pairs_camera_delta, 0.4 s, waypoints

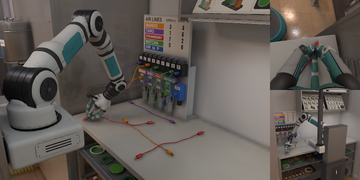R -246 140 1334, -64 70 30, 32 -11 94, 5, tips 0 -12 149, 10 -3 147, 3 7 146, -7 10 148, -9 -4 147. Base. Camera 594, 0 -95 -32

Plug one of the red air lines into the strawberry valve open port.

position x=+52 y=-62 z=-25 rotation rx=+2.2 ry=+10.6 rz=-0.7 grip=-5 thumb thumb_x=+0 thumb_y=+4 thumb_z=-2 index index_x=-6 index_y=+2 index_z=-3 middle middle_x=-1 middle_y=-3 middle_z=-2 ring ring_x=+4 ring_y=-6 ring_z=-4 little little_x=+5 little_y=+3 little_z=-3 | base forward=+0 left=+0 turn_left=+0.0
